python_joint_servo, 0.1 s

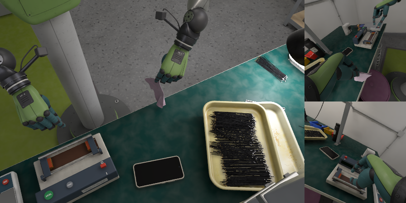R joints 33 66 -73 144 -5 -75 101, 398 -197 176, 30 18 -94, 94 -22 26, 9, tips 13 26 124, 21 55 126, 6 45 63, -10 43 56, -22 42 51. L joints 103 49 -135 106 -41 22 143, 452 146 157, -28 -20 -94, -57 82 -1, 0, tips 14 -40 126, 18 -53 126, 6 -45 63, -10 -43 56, -22 -42 51. Camera 796 -202 783, -39 37 -85, 66 75 2
right.servo_j([0.579, 1.158, -1.270, 2.512, -0.084, -1.314, 1.762])
right.gripper.move(0.009)
right.move_thumb(0.013, 0.026, 0.124)
right.move_index(0.021, 0.055, 0.126)
right.move_middle(0.006, 0.045, 0.063)
right.move_ring(-0.010, 0.043, 0.056)
right.move_little(-0.022, 0.042, 0.051)
left.servo_j([1.794, 0.863, -2.361, 1.849, -0.714, 0.392, 2.492])
left.gripper.move(0.000)
left.move_thumb(0.014, -0.040, 0.126)
left.move_index(0.018, -0.053, 0.126)
left.move_middle(0.006, -0.045, 0.063)
left.move_ring(-0.010, -0.043, 0.056)
left.move_little(-0.022, -0.042, 0.051)

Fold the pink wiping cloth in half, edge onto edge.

right.move_thumb(0.013, 0.027, 0.124)
right.move_ring(-0.011, 0.043, 0.056)
left.servo_j([1.793, 0.862, -2.360, 1.847, -0.714, 0.395, 2.491])
left.move_thumb(0.017, -0.056, 0.121)
left.move_index(0.019, -0.039, 0.121)
left.move_middle(0.006, -0.044, 0.063)
left.move_ring(-0.011, -0.043, 0.056)
left.move_little(-0.021, -0.041, 0.051)
